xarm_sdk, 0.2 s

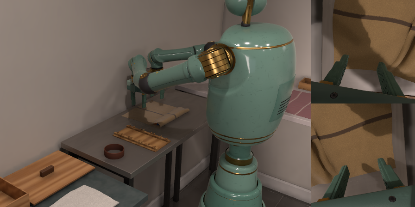R 531 -80 927, -5 0 -100, 100 -1 -5, 56. L 532 73 925, -5 0 -100, -100 1 5, 56. Base. Camera -624 1520 1728, 54 -74 -40, -80 -60 3
right.set_servo_cartesian([531.1, -79.7, 927.0, -177.1, 0.2, 89.4])
right.set_gripper_position(433)
left.set_servo_cartesian([531.7, 73.2, 925.5, 177.0, 0.2, -90.8])
left.set_gripper_position(433)
base.move(0.0, 0.0, 0.0)

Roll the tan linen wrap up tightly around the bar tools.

right.set_servo_cartesian([551.4, -80.2, 927.9, -180.0, 0.3, 89.4])
right.set_gripper_position(450)
left.set_servo_cartesian([550.9, 80.1, 926.3, 179.8, 0.1, -90.8])
left.set_gripper_position(450)
base.move(0.1, -0.2, 0.0)
